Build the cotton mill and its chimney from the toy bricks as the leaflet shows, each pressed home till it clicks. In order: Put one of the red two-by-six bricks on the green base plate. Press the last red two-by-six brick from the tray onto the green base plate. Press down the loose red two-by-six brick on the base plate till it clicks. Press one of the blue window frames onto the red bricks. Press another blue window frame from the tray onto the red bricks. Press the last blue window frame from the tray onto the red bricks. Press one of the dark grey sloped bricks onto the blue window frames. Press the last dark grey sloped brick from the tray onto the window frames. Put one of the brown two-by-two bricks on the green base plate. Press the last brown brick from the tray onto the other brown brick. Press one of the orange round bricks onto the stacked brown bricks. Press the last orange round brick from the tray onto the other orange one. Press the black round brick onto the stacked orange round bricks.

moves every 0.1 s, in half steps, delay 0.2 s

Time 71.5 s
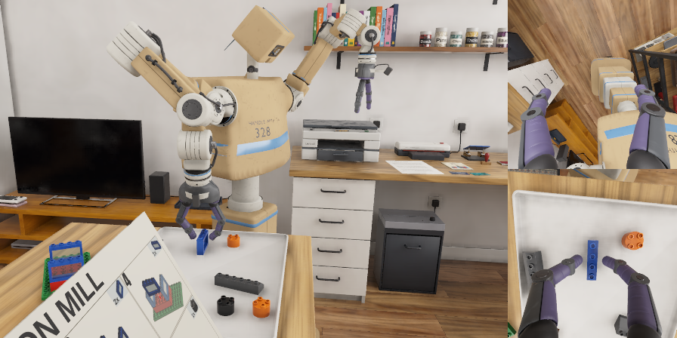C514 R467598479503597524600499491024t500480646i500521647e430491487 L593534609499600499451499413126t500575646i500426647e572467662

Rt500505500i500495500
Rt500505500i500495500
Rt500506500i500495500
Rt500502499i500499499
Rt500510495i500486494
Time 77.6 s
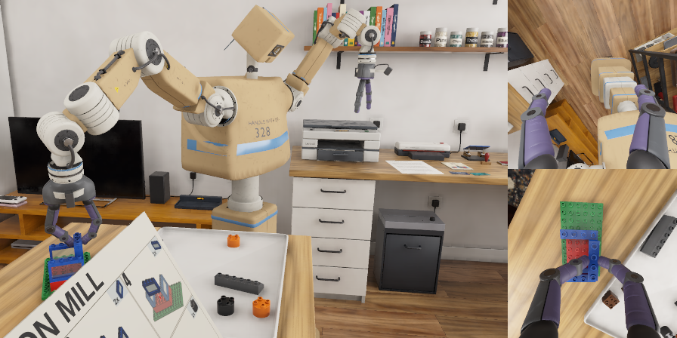C514 R408588446494597524592495540009t500489645i500514646e433494484 L593534609499600499451499413126t500575646i500426647e572467662

R498514504
R498520504498500504500
R499520502
R499516502
R499508502
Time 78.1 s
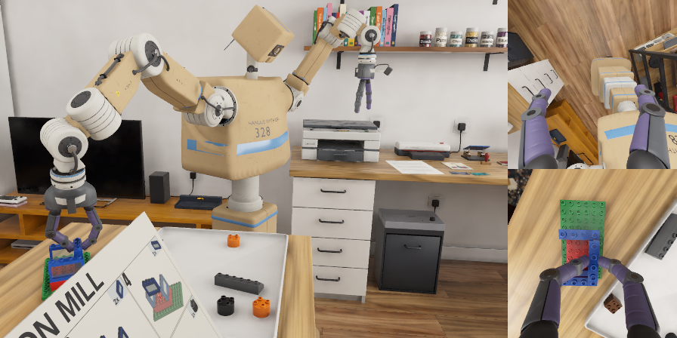C514 R407592446492597524592498540009t500489645i500514646e432496483 L593534609499600499451499413126t500575646i500426647e572467662

R502504505
R505504504
R503504503
R497504501
R493504501
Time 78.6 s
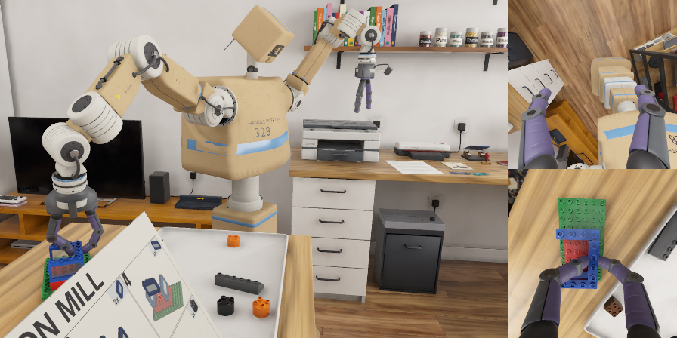C514 R407593446491597523592499540009t500488645i500514645e432496483 L593534609499600499451499413126t500575646i500426647e572467662

R493504501
R497504501
R503504503
R507504505
R508506508
